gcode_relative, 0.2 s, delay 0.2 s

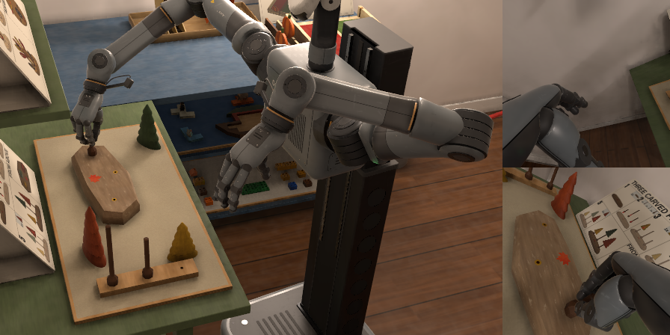R 522 -406 102, 0 0 -100, 77 64 0, 1, tips 19 37 122, 24 54 125, 6 54 125, -14 43 56. L 417 315 417, 0 0 -100, -96 -27 0, 96, tips 17 13 122, 29 -106 123, 6 -107 125, -18 -107 121. Camera 964 1305 1297, -40 -70 -59, -89 46 5

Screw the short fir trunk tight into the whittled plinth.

T1 G91 G1 X0.6 Y-1.2 Z-0.3 A-0.2 B0.2 C22.3 S6.4
T1 M100 (thumb) -0.3 -1.0 0.0
T1 M100 (index) 0.3 1.9 -0.3
T1 M100 (middle) 0.0 0.9 0.1
T2 G91 G1 X-0.3 Y0.1 Z-0.4
